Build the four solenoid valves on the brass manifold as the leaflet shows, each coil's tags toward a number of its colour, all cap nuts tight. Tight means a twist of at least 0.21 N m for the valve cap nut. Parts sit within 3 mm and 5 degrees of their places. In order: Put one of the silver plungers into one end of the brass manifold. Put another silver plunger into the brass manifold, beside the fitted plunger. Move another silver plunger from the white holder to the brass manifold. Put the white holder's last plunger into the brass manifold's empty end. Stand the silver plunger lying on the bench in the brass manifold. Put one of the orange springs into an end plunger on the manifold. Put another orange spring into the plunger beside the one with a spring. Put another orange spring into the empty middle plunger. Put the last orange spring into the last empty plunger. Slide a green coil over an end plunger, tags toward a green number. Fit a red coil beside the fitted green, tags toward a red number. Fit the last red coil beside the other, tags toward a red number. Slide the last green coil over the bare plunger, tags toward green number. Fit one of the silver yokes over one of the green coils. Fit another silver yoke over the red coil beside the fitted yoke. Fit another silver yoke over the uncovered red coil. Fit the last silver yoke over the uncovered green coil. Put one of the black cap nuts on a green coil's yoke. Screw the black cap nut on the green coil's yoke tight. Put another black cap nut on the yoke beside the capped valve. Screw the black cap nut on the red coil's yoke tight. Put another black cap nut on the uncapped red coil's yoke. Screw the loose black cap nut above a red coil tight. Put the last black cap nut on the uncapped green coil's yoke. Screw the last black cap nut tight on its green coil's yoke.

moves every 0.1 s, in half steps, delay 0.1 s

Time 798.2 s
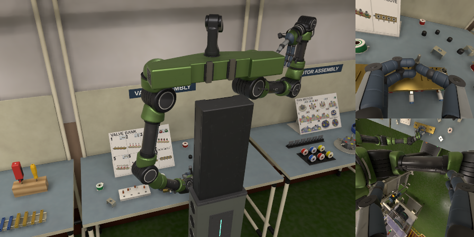C529 R630614611458585467562553558126t500425646i512574647m488574647e653661630 L518806617489542590597485519000t500511630i512492629m488496629e459725524

L501500498501500481500
L501498498500500480500
L501498496500500483500
L500498497500500486500t500496498i500504498
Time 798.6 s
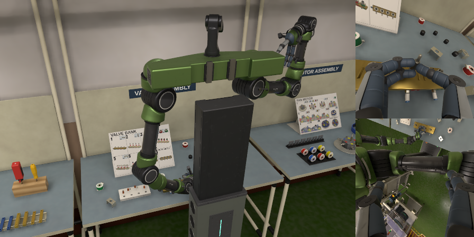C529 R630614611458585467562553558126t500425646i512574647m488574647e653661630 L519806617494543590595475519000t500511630i512492629m488496629e459725524

hold
L498500499501500496500
hold
L501498498501500498500
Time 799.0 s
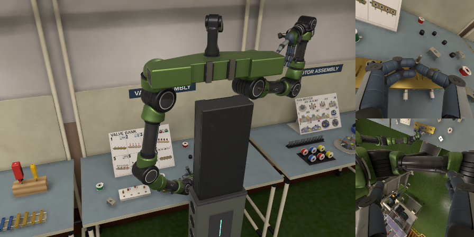C529 R630614611458585467562553558126t500425646i512574647m488574647e653661630 L518806617496544590594470519000t500511630i512492629m488496629e459725524

L501498498
hold
hold
hold
L498500496504500501500t500495497i500504499
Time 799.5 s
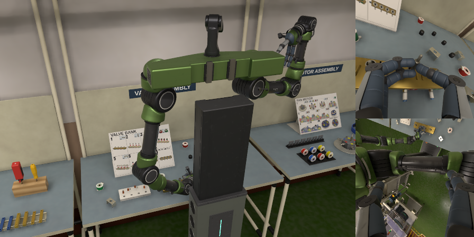C529 R630614611458585467562553558126t500425646i512574647m488574647e653661630 L519806617496543590593470519000t500511630i512492629m488496629e459725524

L498500496508500503500
L498500496511500505500
L496500495513500507500
L498500496512500504500
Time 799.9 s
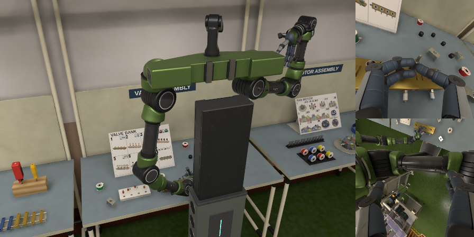C529 R630614611458585467562553558126t500425646i512574647m488574647e653661630 L519806617495540592594471518000t500510630i512491630m488496629e460726525

hold
L500502497504500501500
hold
L500506497
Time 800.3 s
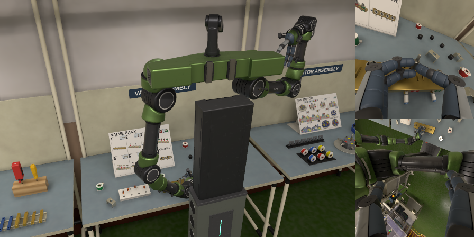C529 R630614611458585467562553558126t500425646i512574647m488574647e653661630 L519806617495535594594471516000t500510630i512491631m488496629e461726527

L500510497
L500512497
L498510499t500494497i500506497m500501500
Lt500494495i500507496m500501499
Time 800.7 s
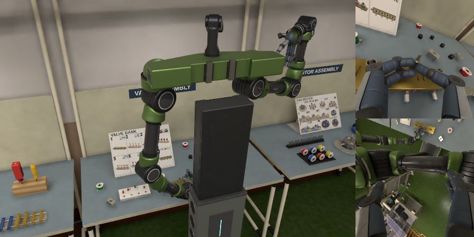C529 R630614611458585467562553558126t500425646i512574647m488574647e653661630 L519808617495534594594471516000t500510630i512491631m488496629e462726528

Lt500493495i500508496m500502499
Lt500492495m500502499
Lt500491495i500510495m500503499
Lm500502499
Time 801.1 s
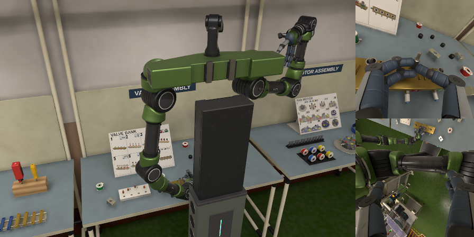C529 R630614611458585467562553558126t500425646i512574647m488574647e653661630 L518808617495534594594471516000t500509629i512490631m488497628e463726528

L498500499498500503500
L498500499498500506500
L498500499496500509500
L498500499496500512500
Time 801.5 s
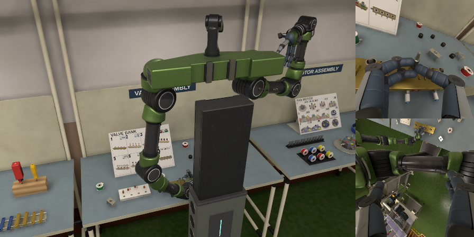C529 R630614611458585467562553558126t500425646i512574647m488574647e653661630 L519808617494535593595473516000t500509629i512490631m488499628e462726528

L498500499496500512500
L498500499496500512500
L498502499496500512500
L498502499496500512500i500511493m500502499
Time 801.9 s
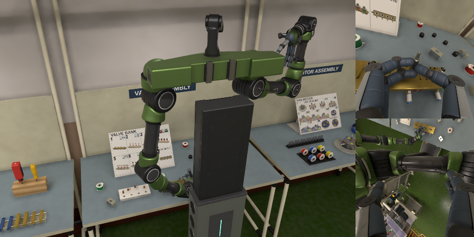C529 R630614611458585467562553558126t500425646i512574647m488574647e653661630 L518808617491537593597480517000t500509629i512490632m488499628e461726527

L498502499
L497504498
hold
L498504499
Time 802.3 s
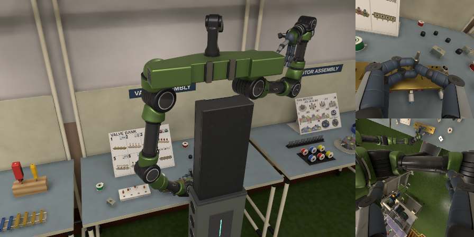C529 R630614611458585467562553558126t500425646i512574647m488574647e653661630 L518809617489538592597486517000t500509629i512490632m488499627e461726527

hold
hold
hold
L498500496t500496498i500506497m500501500
Lt500499500i500501500m500501500
